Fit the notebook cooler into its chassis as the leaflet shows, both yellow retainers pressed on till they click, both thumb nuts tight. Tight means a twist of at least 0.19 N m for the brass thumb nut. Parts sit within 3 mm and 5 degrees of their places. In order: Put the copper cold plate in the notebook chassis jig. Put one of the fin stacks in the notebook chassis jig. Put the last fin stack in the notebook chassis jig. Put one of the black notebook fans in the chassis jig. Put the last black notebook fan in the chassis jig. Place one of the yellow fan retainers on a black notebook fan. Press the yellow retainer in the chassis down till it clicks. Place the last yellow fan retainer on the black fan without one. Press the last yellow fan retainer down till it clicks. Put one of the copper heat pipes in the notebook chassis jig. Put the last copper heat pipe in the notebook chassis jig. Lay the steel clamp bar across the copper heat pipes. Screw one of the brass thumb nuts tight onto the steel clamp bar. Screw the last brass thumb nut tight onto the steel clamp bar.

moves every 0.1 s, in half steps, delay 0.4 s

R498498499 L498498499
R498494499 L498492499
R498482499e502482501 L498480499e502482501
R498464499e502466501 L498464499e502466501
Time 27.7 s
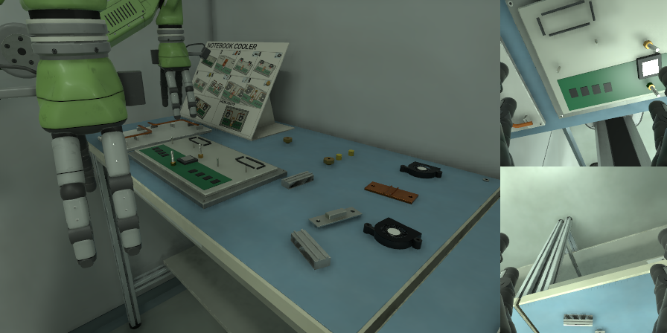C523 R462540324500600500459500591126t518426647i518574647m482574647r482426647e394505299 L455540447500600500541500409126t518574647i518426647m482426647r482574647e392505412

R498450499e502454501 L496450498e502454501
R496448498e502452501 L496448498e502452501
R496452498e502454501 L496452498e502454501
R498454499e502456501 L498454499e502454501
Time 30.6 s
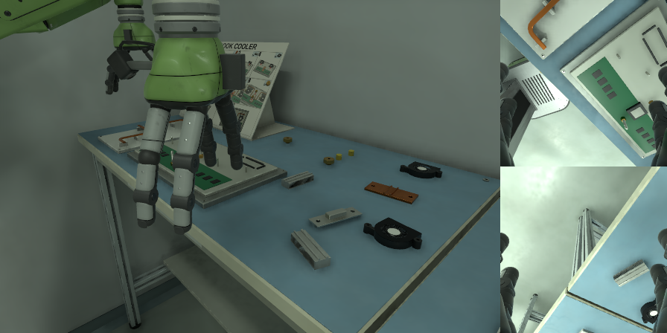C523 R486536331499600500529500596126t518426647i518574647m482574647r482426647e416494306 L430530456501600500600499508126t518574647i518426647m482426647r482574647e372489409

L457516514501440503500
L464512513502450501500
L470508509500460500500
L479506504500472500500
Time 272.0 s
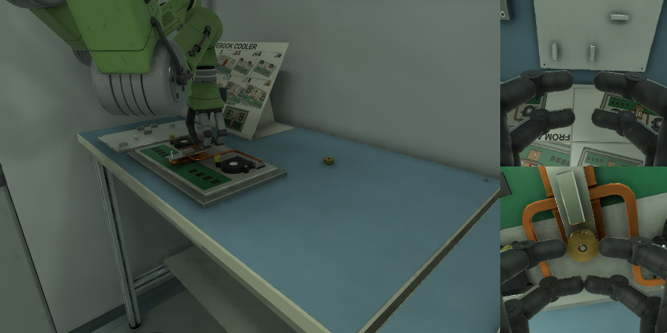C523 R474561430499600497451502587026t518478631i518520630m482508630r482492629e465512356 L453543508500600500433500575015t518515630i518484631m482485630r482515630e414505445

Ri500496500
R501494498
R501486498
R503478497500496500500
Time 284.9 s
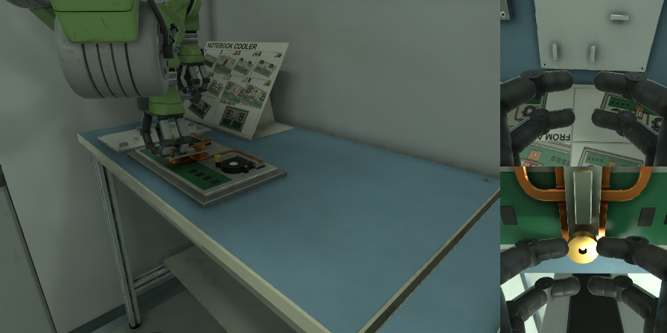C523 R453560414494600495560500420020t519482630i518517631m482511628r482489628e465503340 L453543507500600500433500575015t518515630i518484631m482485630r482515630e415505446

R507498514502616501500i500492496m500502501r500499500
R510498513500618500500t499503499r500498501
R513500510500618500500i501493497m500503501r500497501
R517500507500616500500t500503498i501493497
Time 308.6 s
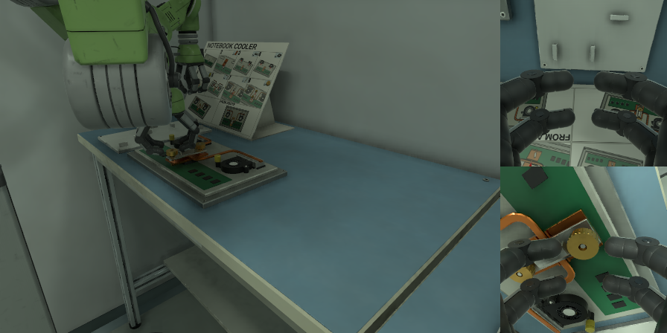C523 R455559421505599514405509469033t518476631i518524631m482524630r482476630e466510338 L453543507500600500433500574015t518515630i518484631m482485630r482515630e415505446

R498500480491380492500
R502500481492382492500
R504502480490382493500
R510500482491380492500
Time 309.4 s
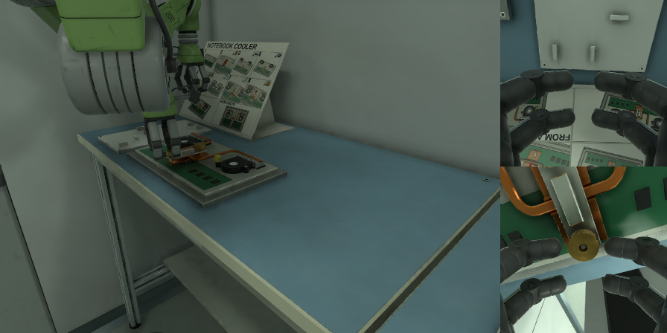C523 R452560414501600503550502413033t518476631i518524631m482524630r482476630e466506337 L453543507500600500433500575015t518515630i518484631m482485630r482515630e415505446

R510502498493432495500t500502499i500497500m500497500r500502500
R505502498497464497500t500504499i500495500m500495500r500505500
Rt500504500i500495500
R499500497500498500500t500503500i500495500m500495500r500505500
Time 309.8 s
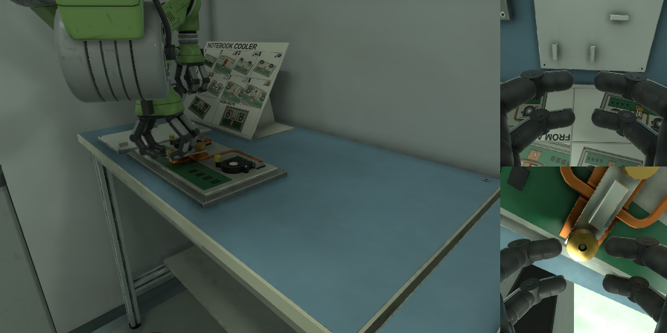C523 R456560412506600499598494483033t518476631i518524631m482524630r482476630e466503337 L453543508500600500433500575015t518515630i518484631m482485630r482515630e415505446

Rt500503500i500495500m500495500r500505500
Rt500503500i500495500m500495500r500505500
Rt500498500i500500499m500495500r500505500
Rm500495500r500505500
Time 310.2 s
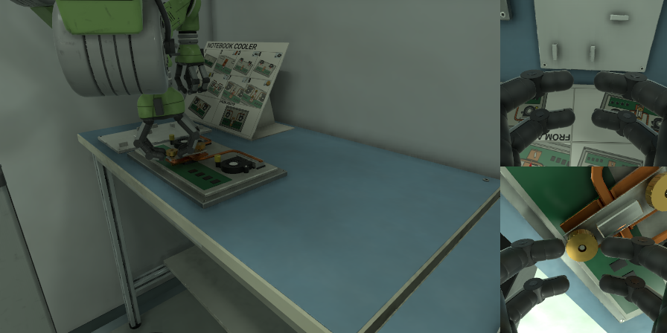C523 R457560412509600499598492515026t518479630i518521631m482520630r482480630e466502337 L453543507500600500433500574015t518515630i518484631m482485630r482515630e415505446

Rm500495500r500505500
Rm500495500r500505500
Rm500495500r500505500
Rm500495500r500505500
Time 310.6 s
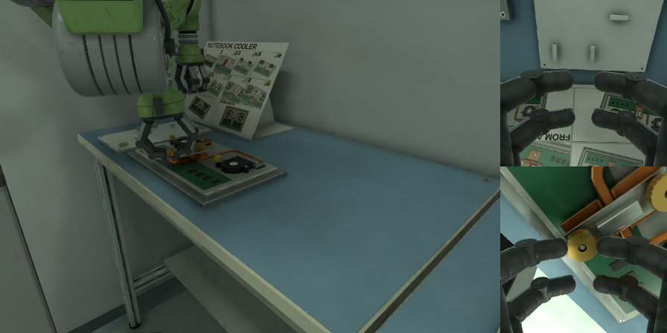C523 R457560412509600499598492516022t518480631i518518631m482515630r482485630e466502337 L453543507500600500433500575015t518515630i518484631m482485630r482515630e415505446

Rm500495500r500505500
Rt500506499i500496499m500497498r500503498
Rt500512496i500487494m500489492r500511492
Rt500517492i500479488m500481485r500518485
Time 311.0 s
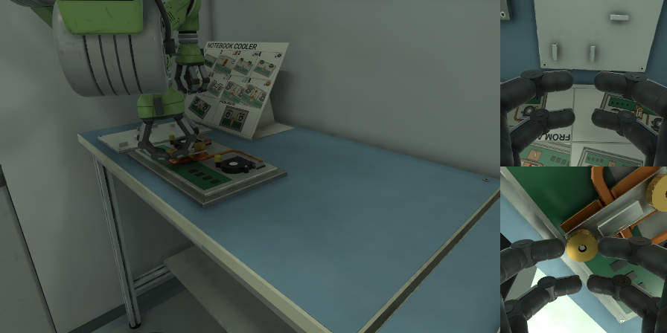C523 R457560412509600498598492516025t518478631i518519630m482509631r482491630e466502337 L453543508500600500433500575015t518515630i518484631m482485630r482515630e415505446

Rt500516490i500477485m500480484r500520484
Rt500518490i500476486m500479485r500521485
hold
R499498497500504500500
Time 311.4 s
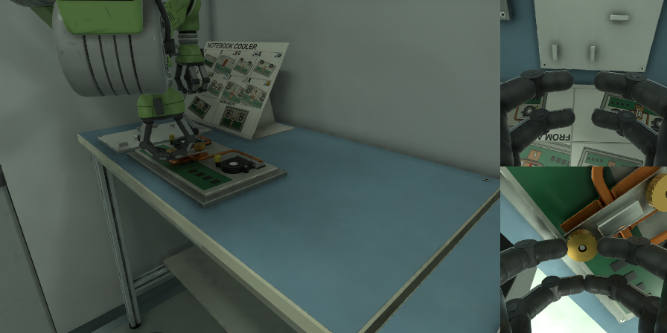C523 R457560412509600498598492516020t518481630i518518630m482506630r482494630e466502337 L453543507500600500433500575015t518515630i518484631m482485630r482515630e415505446

R496500498502524501500i500475485e500492500 Le500502500
R492502499506550502500
R489502500507582505500
R486502503508606508500
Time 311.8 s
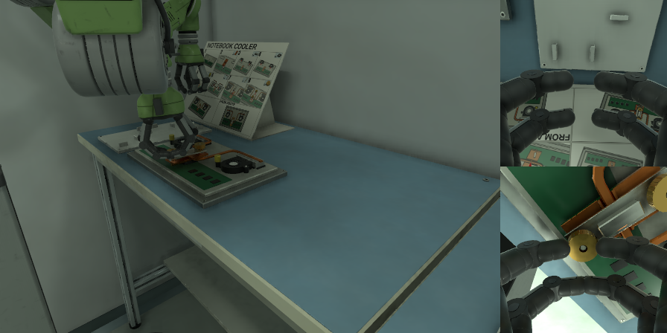C523 R457560412509600499598492516019t518483631i518517630m482505629r482495629e466502337 L453543508500600500433500574015t518515630i518484631m482485630r482515630e415505446

R484502506509618508500
R484500511509622508500
R487500514509622508500
R491500516511620509500
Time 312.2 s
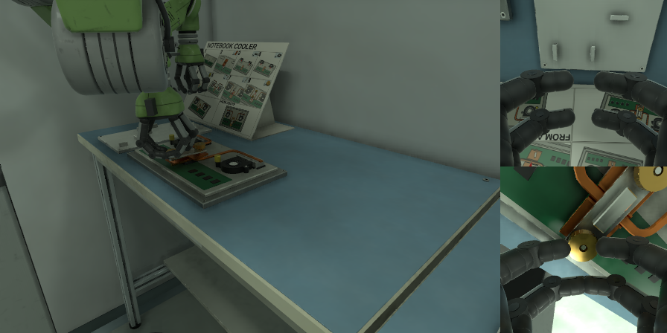C523 R455560412506600499598494481019t518483631i518517630m482505629r482495629e466501337 L453543507500600500433500575015t518515630i518484631m482485630r482515630e415505446

R497500518511618509500
R501500518511620509500
R505500518511620509500t501517488i500476486
R508502517509620508500
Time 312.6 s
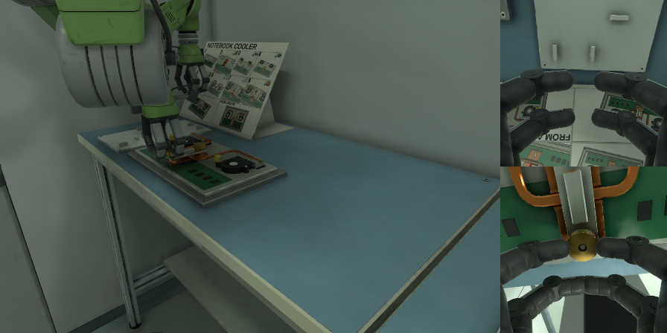C523 R452560414501600502547501412019t518482632i518517630m482505629r482495629e466505338 L453543507500600500433500575015t518515630i518484631m482485630r482515630e415505446

R511502514509620508500
R515502511509620508500
R519502506509620508500
R518502503510620507500
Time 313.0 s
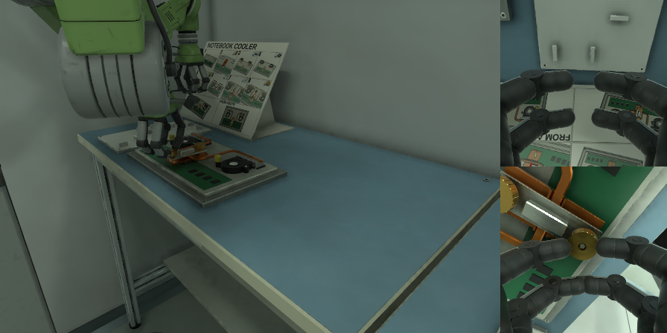C523 R452560418500600510462509408019t518483631i518517630m482505629r482495629e466508337 L453543507500600500433500574015t518515630i518484631m482485630r482515630e415505446

R518502499510620507500
R518502495510620507500
R517502490510620507500
R514502489510620507500
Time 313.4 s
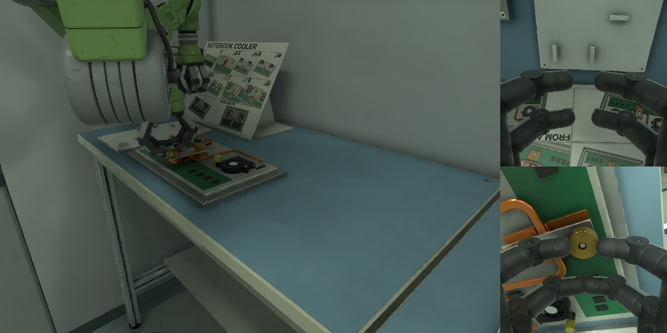C523 R455559421505599514404509472018t519483631i518518630m482505629r482495629e466509338 L453543507500600500433500574015t518515630i518484631m482485630r482515630e415505446

R511502485510620507500
R507502483512620507500t499516490i500475484
R503504484512620507500
R500504485509616508500
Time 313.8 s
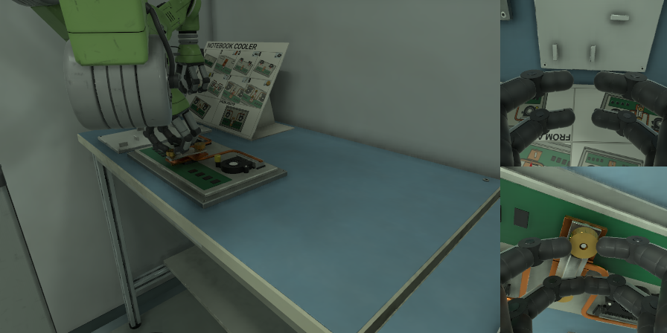C523 R459559420512598513418503557018t519484630i518518631m482505629r482495629e466511338 L453543507500600500433500575015t518515630i518484631m482485630r482515630e415505446

R498504488508596506500
R500502491506570502500t501512494i500479488m500483489r500516489
R500502496504538502500t500504498i500492497m500494497r500506497
Rt500499500i500501500m500500501r500500501
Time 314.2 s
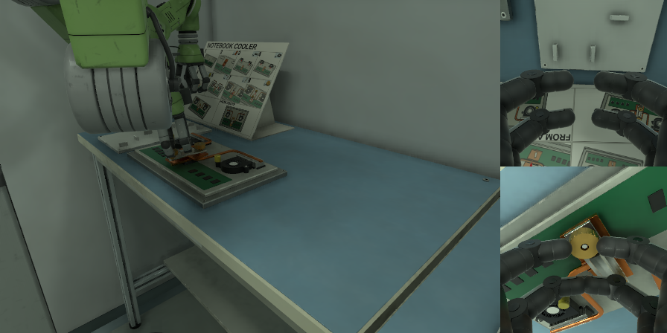C523 R461559417515599507492494599019t518484629i518518631m482505629r482495629e466512338 L453543507500600500433500575015t518515630i518484631m482485630r482515630e415505446

Rt500499500m500501500r500499500
Rt500498500i500503500m500501499r500498499
Rt500498500i500503500m500502499r500498499
Rt500495501i500506500m500507500r500493500
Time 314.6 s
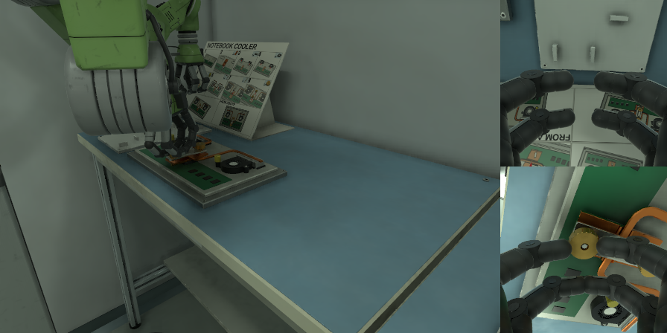C523 R460559414515599503543491590019t518483629i518518632m482505629r482495629e466512338 L453543507500600500433500574015t518515630i518484631m482485630r482515630e415505446

Rt500490501i500509500m500516501r500484501
Ri500510499
Rt501497501i500508499
Rt501503500i500501499
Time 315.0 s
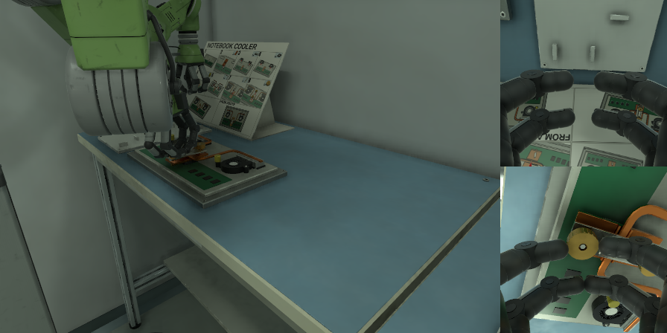C523 R461560414515599503544490589024t518481629i518520631m482508630r482493629e466512338 L453543508500600500433500575015t518515630i518484631m482485630r482515630e415505446

Ri500496500r500498500
Ri500494500
Ri500495500
R500500500500496500500
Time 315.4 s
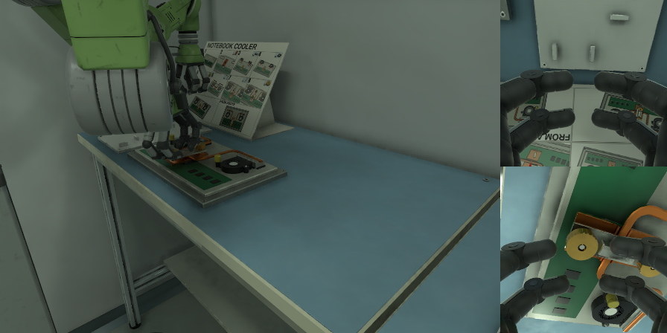C523 R461560415515599503544490590042t518472631i518530631m482522631r482478630e466512338 L453543508500600500433500575015t518515630i518484631m482485630r482515630e415505446

R501498503498478499500
R502496505495452496500
R500496509494420493500
R499496513492394492500
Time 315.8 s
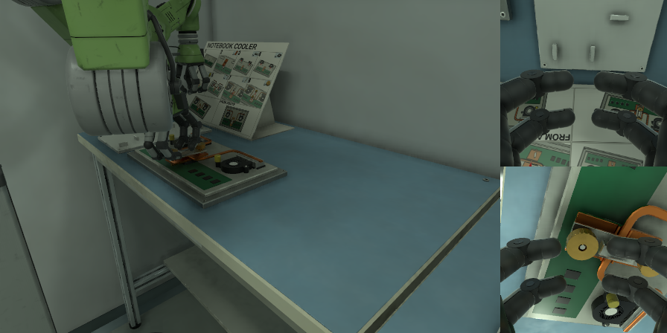C523 R461560415515599503544490590034t519476630i518525630m482523631r482476630e466512338 L453543507500600500433500575015t518515630i518484631m482485630r482515630e415505446

R496498514491384492500
R494498515491380492500
R490498513491380492500
R486500511492380492500
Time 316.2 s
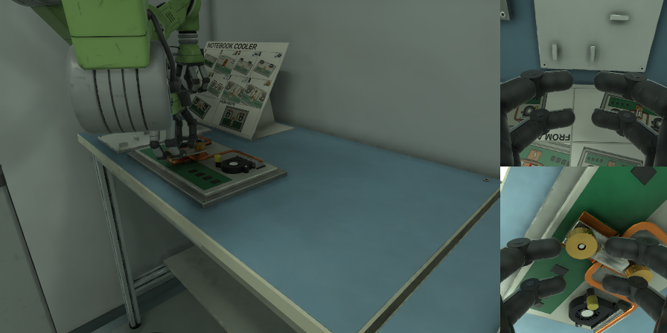C523 R461559416516599506510492599033t519476630i518524630m482524631r482476630e466512338 L453543508500600500433500575015t518515630i518484631m482485630r482515630e415505446

R484500506492380492500
R483500504491380492500
R481500498491382492500
R483500495491382492500
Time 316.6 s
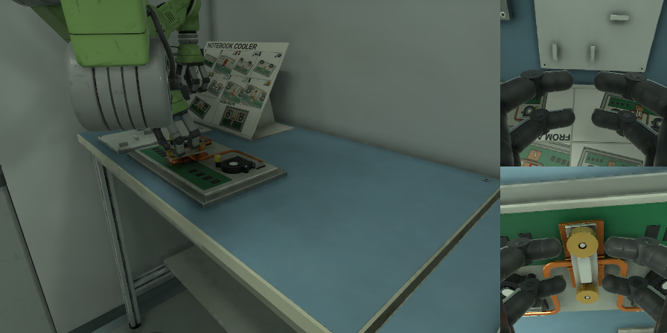C523 R460559420514598512430501571033t519476630i518524630m482524631r482476630e466511338 L453543507500600500433500575015t518515630i518484631m482485630r482515630e415505446

R483500493491382492500
R485502489490380493500
R487502485490380493500
R490500483492380492500
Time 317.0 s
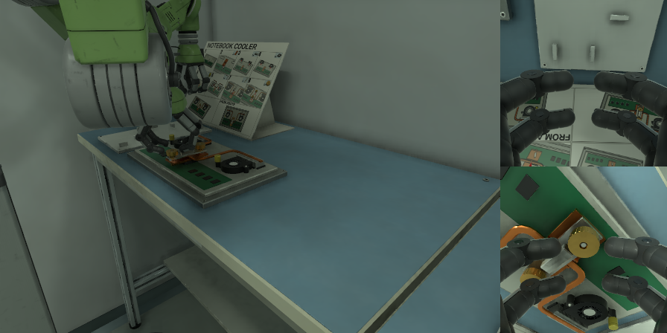C523 R456559421507599515401509491033t519476630i518524630m482524631r482476630e467510337 L453543507500600500433500575015t518515630i518484631m482485630r482515630e415505446

R494500480492380492500
R498500480491380492500
R502500481491380492500
R505500483492382492500
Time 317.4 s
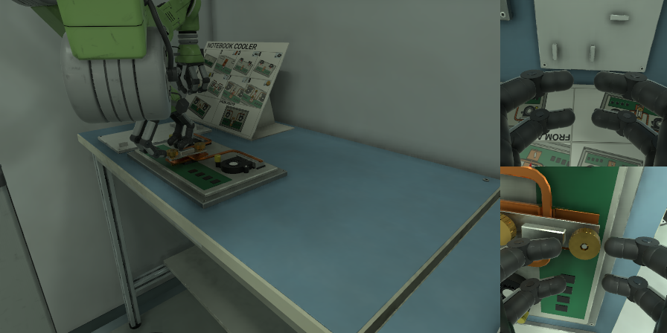C523 R453560419501599511445509417033t519476630i518524630m482524631r482476630e466508338 L453543508500600500433500575015t518515630i518484631m482485630r482515630e415505446

R510500482491382492500
R513500486491380492500
R514500489491380492500
R515500491491384492500
